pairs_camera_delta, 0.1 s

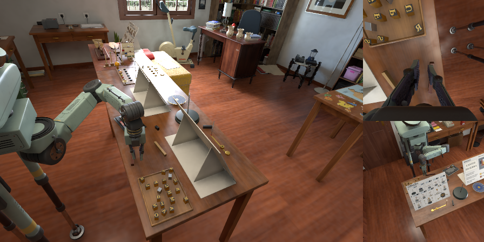R -204 157 874, -6 80 60, -97 8 -21, 20. Base. Camera 746, 6 -80 -60

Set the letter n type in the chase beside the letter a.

position x=+13 y=+19 z=-23 rotation rx=-0.6 ry=+8.0 rz=+5.6 | base forward=+0 left=+0 turn_left=+0.0
